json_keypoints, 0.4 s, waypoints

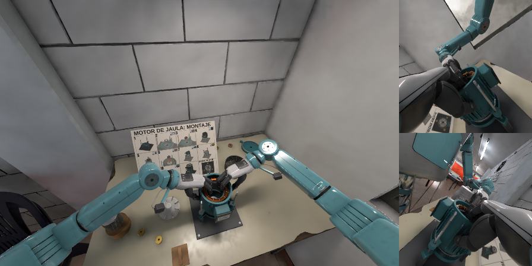R 405 -125 919, -23 33 -92, -15 92 37, 31, tips 16 25 124, 21 70 125, 4 71 126. L 382 -27 920, -6 -36 -93, -27 90 -33, 29, tips 15 -26 124, 21 -69 125, 4 -71 126. Base. Camera 136 -4 1431, 77 -3 -63, -4 -100 0
{"right": {"points": [432.4, -164.8, 1028.6, 408.8, -148.1, 909.4, 401.1, -101.8, 928.1], "thumb": [15.7, 24.7, 123.8], "index": [20.7, 69.7, 125.5], "middle": [4.0, 70.8, 125.7]}, "left": {"points": [389.6, 15.7, 1031.5, 375.5, -4.7, 911.5, 388.9, -49.5, 927.7], "thumb": [14.7, -25.7, 124.2], "index": [20.6, -69.3, 125.4], "middle": [3.6, -71.1, 125.5]}, "base": [0.0, 0.0, 0.000]}

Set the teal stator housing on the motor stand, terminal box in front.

{"right": {"points": [431.6, -168.1, 1024.3, 407.7, -143.1, 908.0, 402.1, -110.4, 921.7], "thumb": [19.5, 57.4, 110.9], "index": [19.9, 47.2, 117.3], "middle": [4.1, 57.2, 120.0]}, "left": {"points": [388.1, 18.3, 1026.3, 377.6, -9.2, 908.6, 387.2, -41.3, 920.6], "thumb": [18.6, -61.1, 110.2], "index": [20.5, -44.6, 116.5], "middle": [4.1, -57.1, 120.4]}}
